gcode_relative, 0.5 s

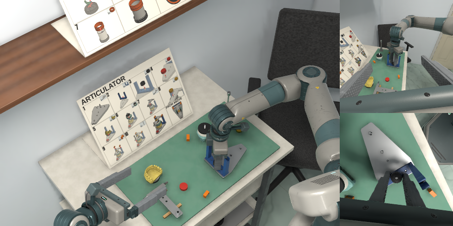R 498 -290 49, 0 0 -100, -59 81 0, 34. L 537 65 348, -13 -94 -33, -97 5 23, 128. Camera 38 586 1522, 39 -51 -77, -81 -59 -2

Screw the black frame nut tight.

T1 G91 G1 X0.0 Y0.0 Z0.0 A0.0 B0.1 C0.2 S12.2
